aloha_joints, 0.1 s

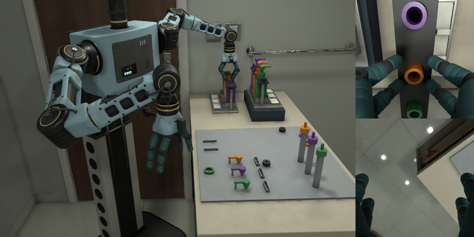R joints 56 45 -44 104 70 -114 -44, 470 -231 247, 0 0 -100, 0 100 0, 112, tips 19 -66 131, 19 66 131, -19 66 131, -19 -66 131. L joints 77 129 -100 89 100 -70 -5, 113 683 164, 0 0 -100, -79 -61 0, 28, tips 18 23 130, 19 -22 131, -19 -22 130, -19 22 130. Torso joints 785. Base. Camera 983 -803 720, -58 69 -43, 78 63 -4
[1.338, 2.256, -1.743, 1.545, 1.739, -1.225, -0.092, 0.25, 0.018, 0.023, 0.130, 0.019, -0.022, 0.131, -0.019, -0.022, 0.130, -0.019, 0.022, 0.130, 0.972, 0.780, -0.768, 1.822, 1.226, -1.992, -0.772, 1.00, 0.019, -0.066, 0.131, 0.019, 0.066, 0.131, -0.019, 0.066, 0.131, -0.019, -0.066, 0.131, 0.785, 0.000, 0.000, 0.000]

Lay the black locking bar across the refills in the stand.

[1.342, 2.250, -1.759, 1.538, 1.739, -1.212, -0.095, 0.12, 0.018, 0.015, 0.127, 0.019, -0.008, 0.126, -0.019, -0.009, 0.126, -0.019, 0.010, 0.126, 0.972, 0.780, -0.768, 1.822, 1.226, -1.992, -0.773, 1.00, 0.019, -0.066, 0.131, 0.019, 0.066, 0.131, -0.019, 0.066, 0.131, -0.019, -0.066, 0.131, 0.785, 0.000, 0.000, 0.000]
